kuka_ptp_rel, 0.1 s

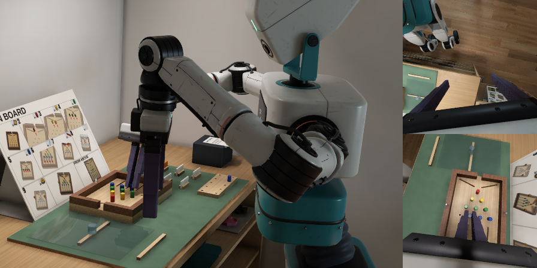R joints 85 72 -94 102 -78 65 -44, 467 -305 61, 14 36 -92, 94 -35 0, 10. L joints 122 72 -90 110 -69 115 -137, 359 361 289, 0 0 -100, 0 100 0, 128. Torso joints 330. Base. Camera 280 1494 733, 0 -96 -27, -100 -2 7

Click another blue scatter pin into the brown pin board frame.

R: PTP_REL {A1 -0.20, A2 0.03, A3 -0.06, A4 -0.11, A5 -0.02, A6 -0.20, A7 -0.20}
R: GRIP(0.4)
